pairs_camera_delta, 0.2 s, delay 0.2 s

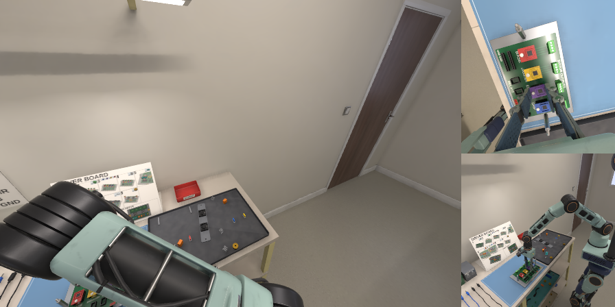R -457 473 564, 0 86 51, -43 -46 78, 34. Base. Camera 741, 0 -86 -51

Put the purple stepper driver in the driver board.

position x=+0 y=-2 z=-2 rotation rx=-0.1 ry=+0.0 rz=-0.1 grip=+15 | base forward=+0 left=+0 turn_left=+0.0
